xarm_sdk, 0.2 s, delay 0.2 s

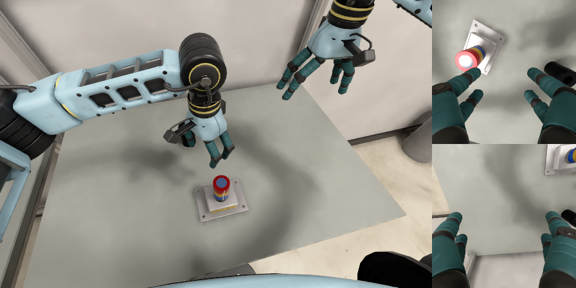R 462 -261 278, 0 0 -100, -5 100 0, 112, tips 19 -66 131, 19 66 131, -19 66 131, -19 -66 131. L 390 -15 170, -1 0 -100, 81 58 -1, 63, tips 19 40 131, 19 -40 131, -19 -40 131, -19 40 131. Base. Camera 126 -9 555, 58 -6 -81, -10 -100 0
right.set_servo_cartesian([462.5, -261.1, 277.7, 179.8, 0.1, -176.9])
right.set_gripper_position(850)
right.move_thumb(18.6, -65.9, 131.1)
right.move_index(18.6, 65.7, 131.2)
right.move_middle(-18.6, 65.7, 131.2)
right.move_ring(-18.6, -65.7, 131.2)
left.set_servo_cartesian([390.1, -15.0, 170.0, -179.5, 0.0, 125.7])
left.set_gripper_position(483)
left.move_thumb(19.1, 39.9, 131.1)
left.move_index(18.6, -39.8, 131.2)
left.move_middle(-18.6, -40.1, 131.4)
left.move_ring(-18.6, 39.6, 131.4)
base.move(0.0, 0.0, 0.0)

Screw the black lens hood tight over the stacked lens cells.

right.set_servo_cartesian([462.8, -261.0, 277.6, 179.9, 0.1, -176.9])
left.set_servo_cartesian([511.4, 34.6, 142.6, -179.9, -0.1, 131.0])
left.set_gripper_position(486)
left.move_thumb(19.0, 40.1, 131.1)
left.move_index(18.6, -40.1, 131.2)
left.move_middle(-18.6, -40.5, 131.4)
left.move_ring(-18.6, 39.6, 131.3)
base.move(-0.1, 0.1, 0.0)
